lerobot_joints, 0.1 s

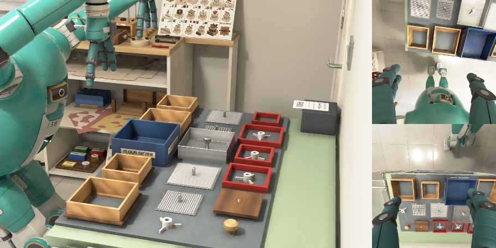R joints 148 92 -82 102 122 -115 -42, 412 -314 288, 0 0 -100, 0 100 0, 126, tips 0 -75 146, 12 74 147, -12 74 147. L joints 145 51 -66 84 -59 115 -14, 434 64 324, 0 0 -100, 0 -100 0, 126, tips 0 75 145, 12 -74 147, -12 -74 147. Torso joints 380. Base. Camera 859 -1564 688, -16 91 -38, 98 18 1
{"right_j1.pos": 148.3, "right_j2.pos": 92.0, "right_j3.pos": -82.1, "right_j4.pos": 101.7, "right_j5.pos": 121.9, "right_j6.pos": -115.2, "right_j7.pos": -42.1, "right_grip.pos": 100, "right_thumb_x.pos": 0.0, "right_thumb_y.pos": -74.9, "right_thumb_z.pos": 145.6, "right_index_x.pos": 11.5, "right_index_y.pos": 73.6, "right_index_z.pos": 146.7, "right_middle_x.pos": -11.5, "right_middle_y.pos": 73.6, "right_middle_z.pos": 146.7, "left_j1.pos": 145.0, "left_j2.pos": 51.1, "left_j3.pos": -65.9, "left_j4.pos": 84.0, "left_j5.pos": -58.7, "left_j6.pos": 115.1, "left_j7.pos": -14.3, "left_grip.pos": 100, "left_thumb_x.pos": 0.0, "left_thumb_y.pos": 75.1, "left_thumb_z.pos": 145.5, "left_index_x.pos": 11.5, "left_index_y.pos": -74.1, "left_index_z.pos": 146.5, "left_middle_x.pos": -11.5, "left_middle_y.pos": -74.1, "left_middle_z.pos": 146.5, "t1.pos": 380.0, "forward.pos": 0.0, "left.pos": 0.0, "turn_left.pos": 0.0}

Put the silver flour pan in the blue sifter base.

{"right_j1.pos": 148.2, "right_j2.pos": 92.0, "right_j3.pos": -82.1, "right_j4.pos": 101.6, "right_j5.pos": 121.9, "right_j6.pos": -115.2, "right_j7.pos": -42.1, "right_grip.pos": 100, "right_thumb_x.pos": 0.0, "right_thumb_y.pos": -74.9, "right_thumb_z.pos": 145.6, "right_index_x.pos": 11.5, "right_index_y.pos": 73.6, "right_index_z.pos": 146.8, "right_middle_x.pos": -11.5, "right_middle_y.pos": 73.6, "right_middle_z.pos": 146.8, "left_j1.pos": 145.0, "left_j2.pos": 51.0, "left_j3.pos": -66.0, "left_j4.pos": 83.9, "left_j5.pos": -58.7, "left_j6.pos": 115.2, "left_j7.pos": -14.3, "left_grip.pos": 100, "left_thumb_x.pos": 0.0, "left_thumb_y.pos": 75.1, "left_thumb_z.pos": 145.5, "left_index_x.pos": 11.5, "left_index_y.pos": -74.1, "left_index_z.pos": 146.5, "left_middle_x.pos": -11.5, "left_middle_y.pos": -74.1, "left_middle_z.pos": 146.5, "t1.pos": 380.0, "forward.pos": 27.0, "left.pos": -33.0, "turn_left.pos": -0.9}
